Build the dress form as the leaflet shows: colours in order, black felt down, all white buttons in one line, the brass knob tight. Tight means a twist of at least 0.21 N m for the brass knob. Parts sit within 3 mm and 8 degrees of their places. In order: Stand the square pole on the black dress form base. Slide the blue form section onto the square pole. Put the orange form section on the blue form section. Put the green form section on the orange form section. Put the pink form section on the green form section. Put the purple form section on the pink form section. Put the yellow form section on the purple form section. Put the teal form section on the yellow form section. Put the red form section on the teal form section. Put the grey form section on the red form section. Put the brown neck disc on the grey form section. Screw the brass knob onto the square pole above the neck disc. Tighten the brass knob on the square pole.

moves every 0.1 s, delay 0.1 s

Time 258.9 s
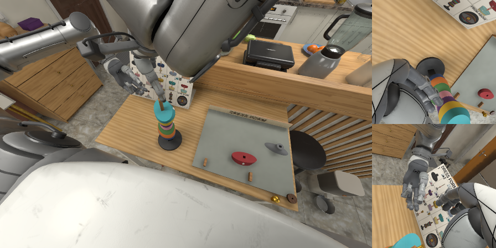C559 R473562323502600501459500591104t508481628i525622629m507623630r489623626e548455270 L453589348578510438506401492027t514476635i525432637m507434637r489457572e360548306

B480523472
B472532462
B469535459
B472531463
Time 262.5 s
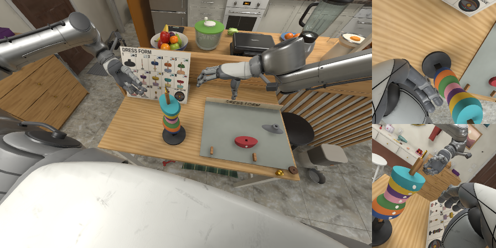C559 R533595343475596508407474525104t507474626i525628624m507629625r489629621e624509284 L453589348578510438506401491027t514476635i525432637m507434637r489457572e360548306

R538532486500494494500e511511493
R536531481499495494500e511510492
R536532478498496494500e508506493
R535532478498495494500
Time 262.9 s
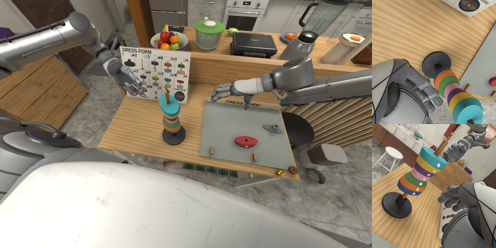C559 R549610336482598506403481518104t507474625i525628624m507629625r489629621e629513280 L452589348578510438506401491027t514476635i525432637m507434637r489457572e360548306

R534532480498495494500
R534532480498495494500
R535531479498496494500
R535531477498496494500e511516491
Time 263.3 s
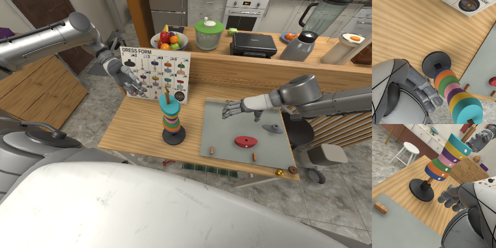C559 R564624327490599503401490511104t507474626i525628624m507629625r489629621e633517277 L452589348578510438506401492027t514476635i525432637m507434637r489457572e360548306

R534531477498495494500e514523489
R530527481499496494500e513522489
R524521486499497495500e510519491
R517515490499498497500e507515493
